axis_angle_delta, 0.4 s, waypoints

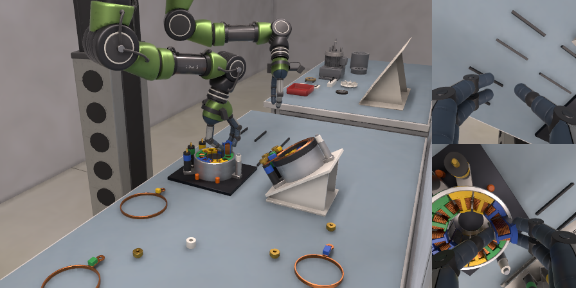R 242 -25 893, 19 22 -96, 68 67 29, 22, tips 0 -20 144, 12 19 146, -12 19 146. L 362 259 951, 0 0 -100, 22 -98 0, 26, tips 0 22 146, 12 -21 147, -12 -21 147. Base. Camera 488 -1136 1365, -22 90 -38, 97 24 0

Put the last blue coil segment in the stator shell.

right position: 0.0 0.1 -1.2; rotation: 0.41 -0.91 0.00 1.0; gripper: 0.7; thumb: 0.0 1.9 -0.8; index: 0.0 -1.6 -0.5; middle: 0.0 -1.5 -0.5
left position: 0.0 0.0 0.0; rotation: 0.79 -0.36 -0.50 0.4; gripper: 2.6; thumb: 0.0 0.0 0.0; index: 0.0 0.0 0.0; middle: 0.0 0.0 0.1
base: 0.0 0.0 0.0
